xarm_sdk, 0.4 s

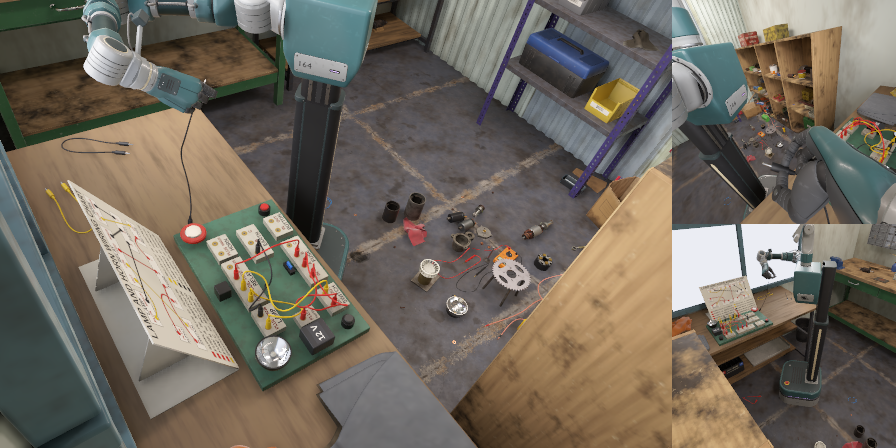R 295 -219 1107, -72 12 -69, 17 99 -1, 0, tips 19 35 106, 20 56 108, 7 45 63, -10 43 56, -22 42 51. Base. Camera 1211 182 1791, -67 -3 -74, -19 97 14
arm.set_servo_cartesian([295.3, -218.7, 1107.0, -179.4, -46.6, 169.8])
arm.set_gripper_position(4)
arm.move_thumb(18.5, 35.4, 106.2)
arm.move_index(20.0, 56.5, 108.0)
arm.move_middle(6.6, 45.2, 62.8)
arm.move_ring(-10.1, 43.0, 56.2)
arm.move_little(-22.0, 41.7, 50.9)
base.move(0.0, 0.0, 0.0)

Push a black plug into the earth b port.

arm.set_servo_cartesian([287.1, -212.6, 1135.7, -180.2, -47.7, 177.0])
arm.set_gripper_position(0)
arm.move_thumb(18.1, 39.5, 104.5)
arm.move_index(19.0, 52.3, 106.0)
arm.move_middle(6.6, 44.4, 63.5)
arm.move_ring(-10.2, 43.4, 56.6)
arm.move_little(-21.7, 41.7, 50.9)
base.move(0.1, 0.0, 0.0)
